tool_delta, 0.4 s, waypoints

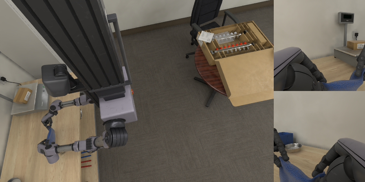R -873 1229 287, -3 75 -67, -90 -31 -30, 0, tips 9 39 124, 21 50 126, 5 45 63, -12 43 56, -28 40 51. L -858 1224 174, -27 74 61, 95 31 4, 0, tips 14 -37 127, 21 -55 127, 5 -45 64, -12 -42 58, -28 -40 52. Base. Camera 1386, -8 89 44, 100 9 0

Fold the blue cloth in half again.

R494429521499501500500t508511496i499487494m500500500r500500500l500499501 L494574523500500500500t502482495i499514495m500500500r500500499l500500500 B500500500
